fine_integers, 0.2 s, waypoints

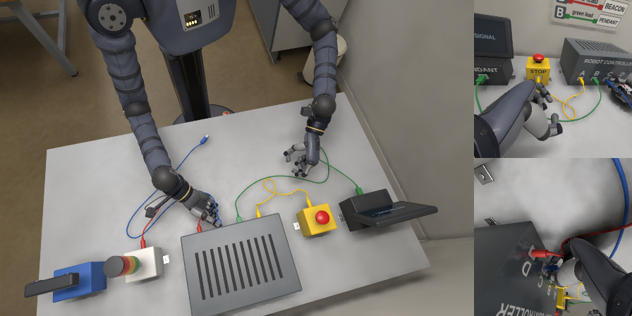R 607 -259 44, 94 34 -4, -7 8 -99, 1, tips 13 35 125, 17 57 126, 6 45 63, -10 43 56, -22 42 51. L 582 39 76, -12 -69 -72, -98 17 0, 14, tips 17 -27 106, 17 -68 108, 6 -44 74, -10 -40 66, -21 -40 59. Base. Camera 710 -274 826, -31 23 -92, 55 84 2
60708,-25875,4368,-13262,10299,-8550,113,1309,3465,12462,1677,5675,12637,648,4481,6298,-1036,4324,5628,-2199,4167,5090,58185,3941,7579,15911,-18968,6479,1419,1714,-2660,10643,1709,-6781,10796,584,-4377,7387,-998,-4043,6632,-2105,-3958,5898,0,0,0

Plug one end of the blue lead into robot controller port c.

60819,-25859,4357,-13249,10285,-8583,34,1509,3565,12362,1577,5675,12437,648,4481,6698,-1036,4224,6028,-2199,4067,5390,58212,3915,7564,15912,-18965,6473,1405,1710,-2676,10644,1718,-6788,10774,578,-4349,7381,-1002,-4032,6660,-2144,-3964,5852,6,-1,1
